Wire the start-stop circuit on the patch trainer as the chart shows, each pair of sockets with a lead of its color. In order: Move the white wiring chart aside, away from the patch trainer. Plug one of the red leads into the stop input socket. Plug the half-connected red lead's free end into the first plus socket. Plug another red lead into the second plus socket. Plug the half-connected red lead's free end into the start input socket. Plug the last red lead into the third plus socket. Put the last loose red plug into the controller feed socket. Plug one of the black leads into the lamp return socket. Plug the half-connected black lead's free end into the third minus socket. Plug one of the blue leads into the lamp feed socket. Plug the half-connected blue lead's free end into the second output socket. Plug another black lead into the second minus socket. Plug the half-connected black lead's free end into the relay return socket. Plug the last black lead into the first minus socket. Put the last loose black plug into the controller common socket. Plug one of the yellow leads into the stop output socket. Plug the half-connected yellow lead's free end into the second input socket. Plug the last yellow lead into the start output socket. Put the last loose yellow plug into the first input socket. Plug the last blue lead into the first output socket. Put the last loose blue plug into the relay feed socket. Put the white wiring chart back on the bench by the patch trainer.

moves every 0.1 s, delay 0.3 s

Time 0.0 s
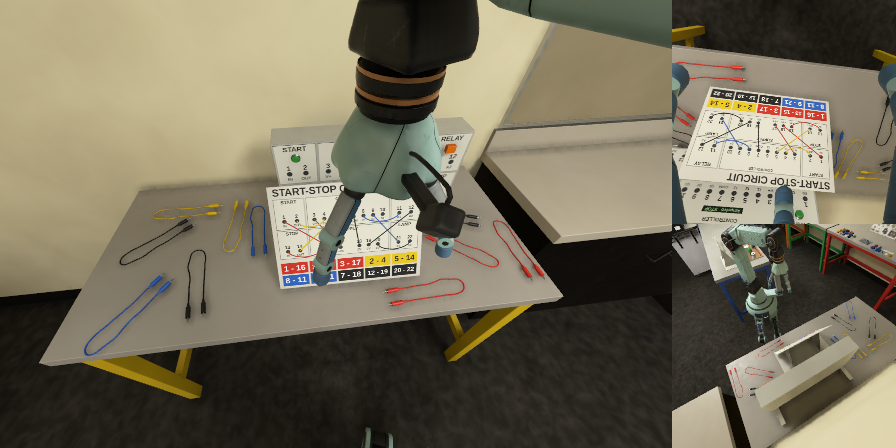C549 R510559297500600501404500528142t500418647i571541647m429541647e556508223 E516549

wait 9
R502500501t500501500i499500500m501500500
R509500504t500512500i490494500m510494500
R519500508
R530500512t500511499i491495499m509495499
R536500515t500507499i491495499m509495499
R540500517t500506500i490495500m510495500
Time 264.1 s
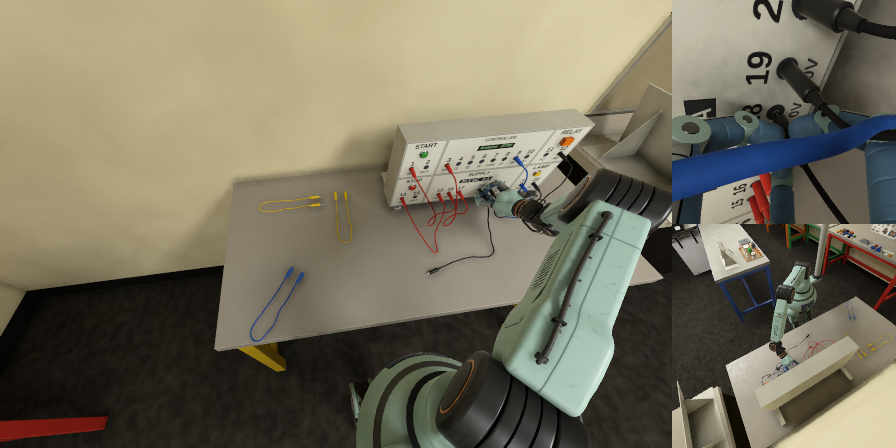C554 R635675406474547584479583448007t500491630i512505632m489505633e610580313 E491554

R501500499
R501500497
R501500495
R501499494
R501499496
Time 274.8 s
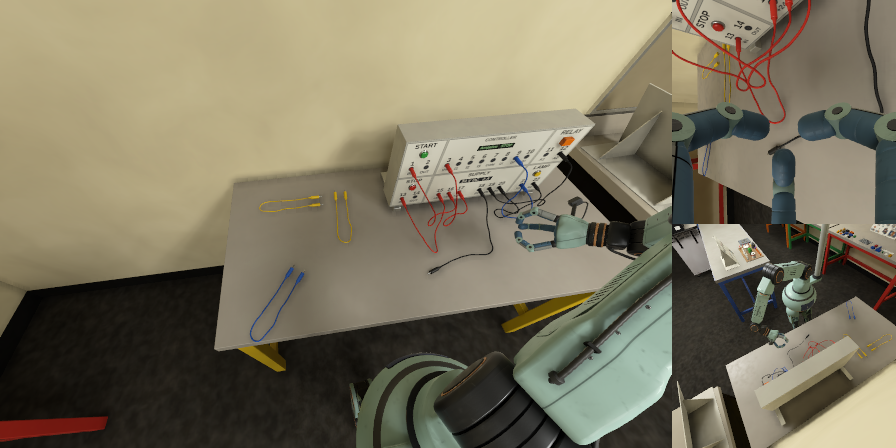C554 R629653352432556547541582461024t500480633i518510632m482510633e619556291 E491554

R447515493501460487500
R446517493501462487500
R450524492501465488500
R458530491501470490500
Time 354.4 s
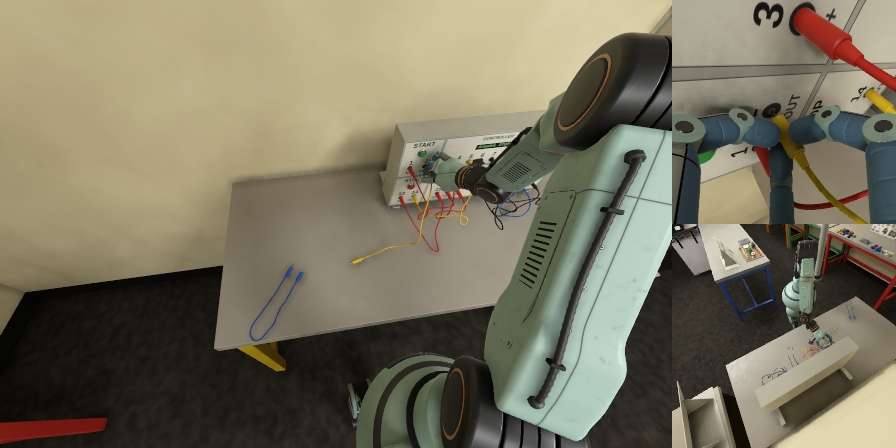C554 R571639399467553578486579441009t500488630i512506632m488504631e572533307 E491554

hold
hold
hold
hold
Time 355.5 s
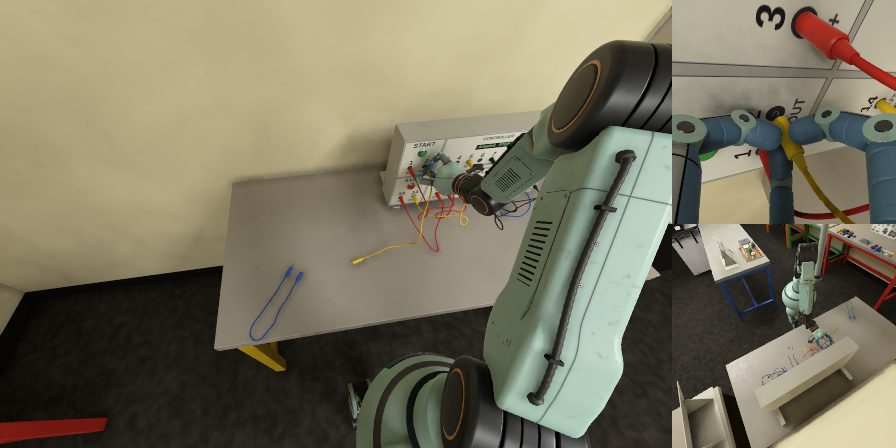C554 R572639399470545584483584449007t500491628i512505631m488504631e573535309 E491554

R500500499t500492505i502502501m498504501
R500500498t500491505i503503501m497505501
R501501490t500495503i503503502m497505501
R502502483t500504501i501502501m500502501
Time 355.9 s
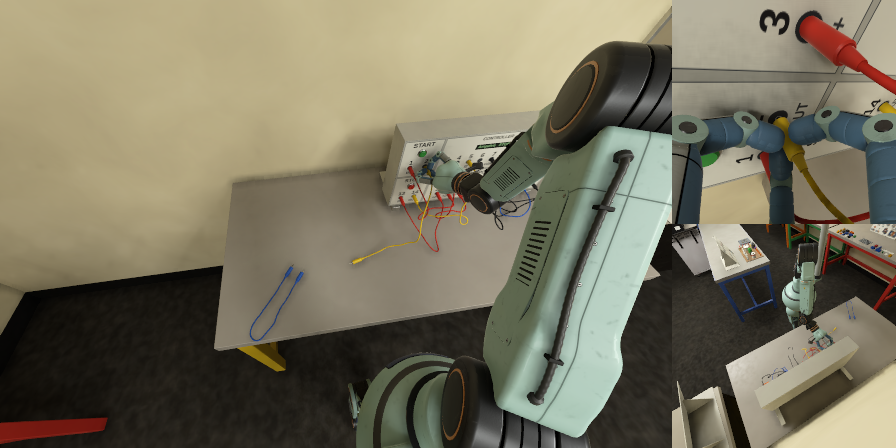C554 R572639400470545584483584449007t500491628i512506631m488504631e572535309 E491554

R501502486m500500501
R500503493t500505500m500499500
Rt500505500
Rt500500499i499499500m501499499
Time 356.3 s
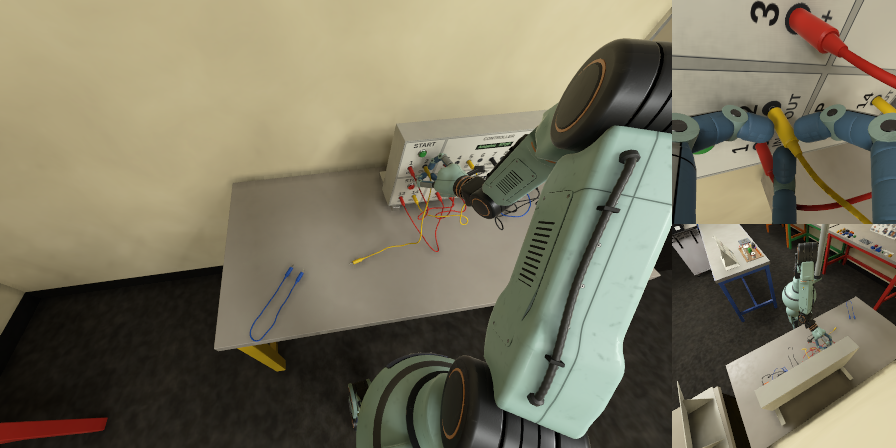C554 R572639396470545584483584449017t500484633i515508633m486509633e573534308 E491554

R500501501t500503498i495497497m506497497
R499500502i495496497
R499498505
R500498508t500503499i498498499
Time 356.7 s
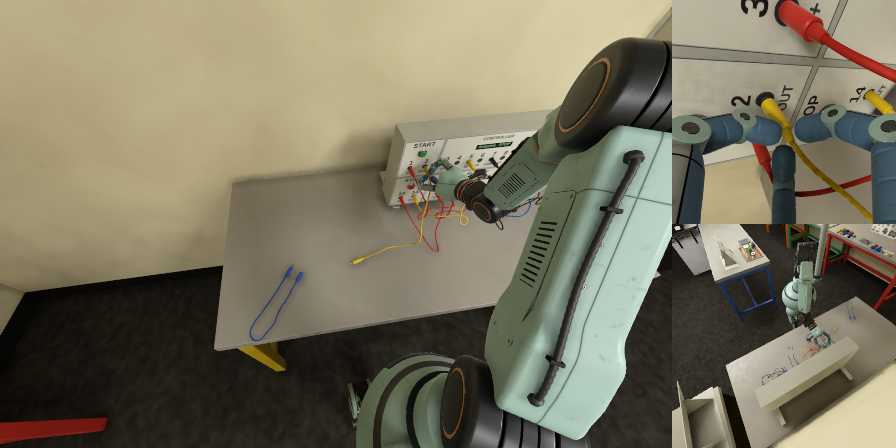C554 R572640395470545584483584449013t500489633i515509633m486508633e573534307 E491554

R500498509i498499499m502499499
R500498509
R500498509m503497499
R499498509
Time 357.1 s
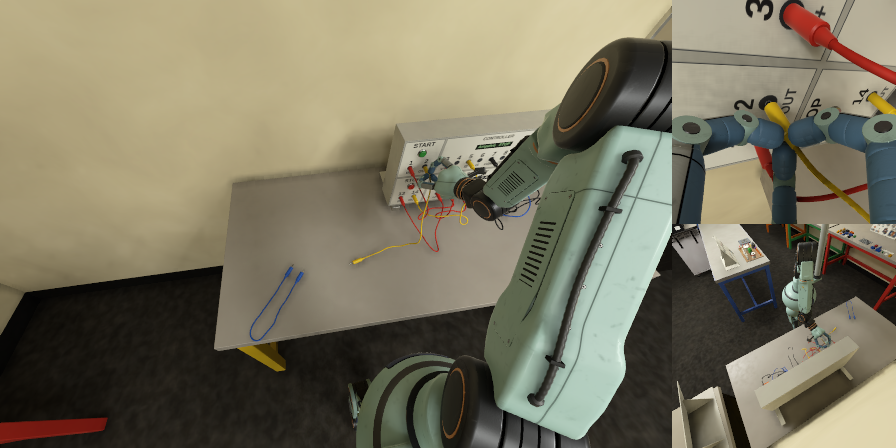C554 R572639396470545584483584449006t500491631i511506630m490506631e573534308 E491554

R498499508
R497502506m502498500
R499501503
R500500501
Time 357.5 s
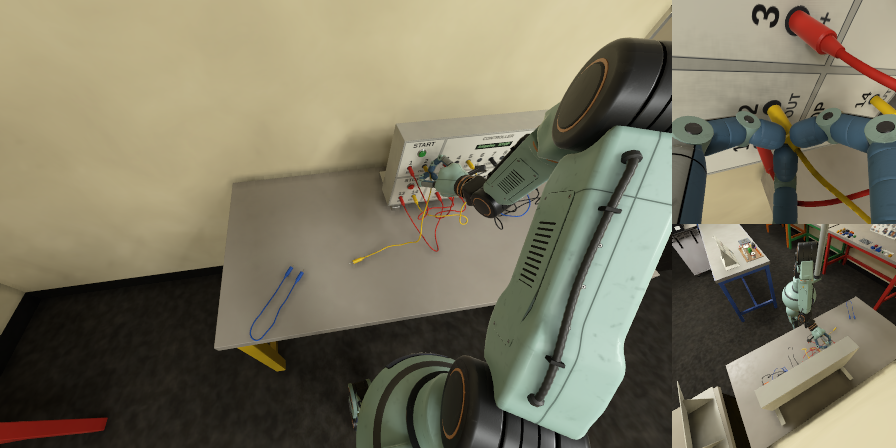C554 R572638398470545584483584449006t500492631i511507630m490507630e573534308 E491554

hold
hold
hold
R500500501i499500500m501500500
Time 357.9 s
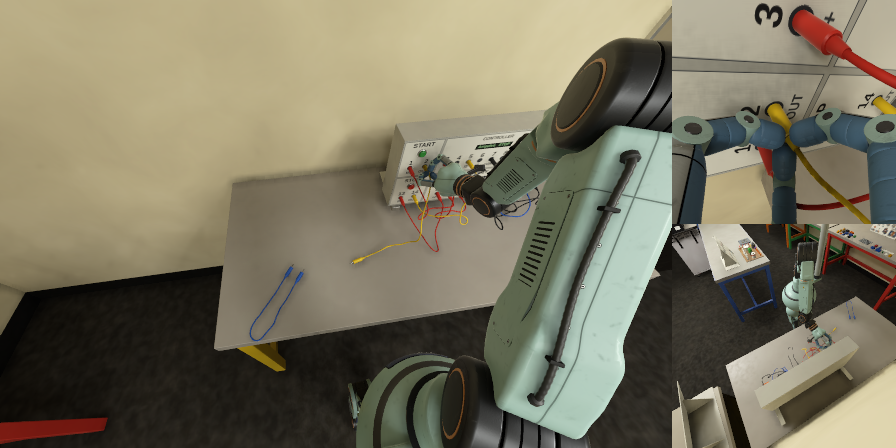C554 R572639398470545584483584449006t500492631i511507630m490506631e573534308 E491554

Rt500499500i501501500m499501500
Rt500496500i503502500m497502500
Rt500494500i505503500m495503500
Rt500490501i507504501m494503501
Ri503501501
Ri501500501m497501501
Rt500498501i500500501m499501501
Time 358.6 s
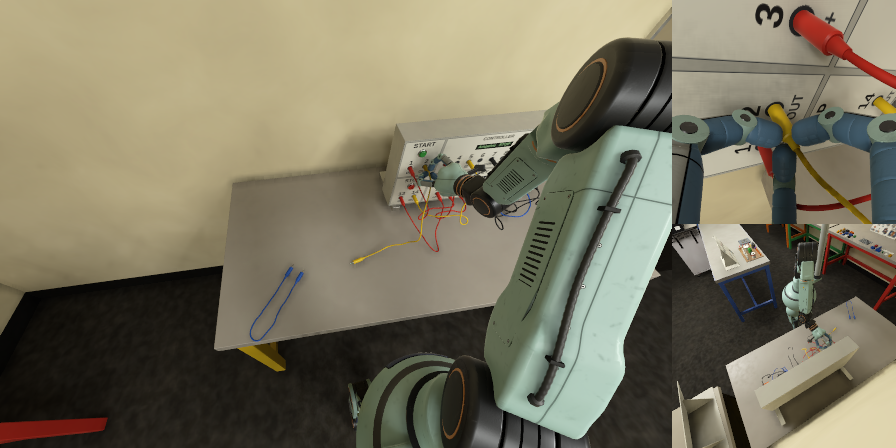C554 R572639398470545584483584449012t500489631i514508631m488507631e573534308 E491554

R500500499i500500501
hold
R501500497
R502499495
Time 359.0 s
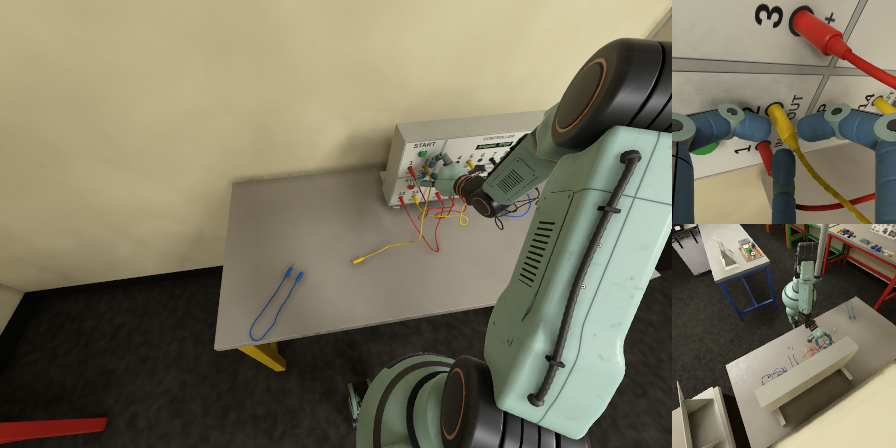C554 R572639398470545584483584449023t500481632i517510632m483510632e573534308 E491554

R502497494
R503495492
R504492489
R505489487
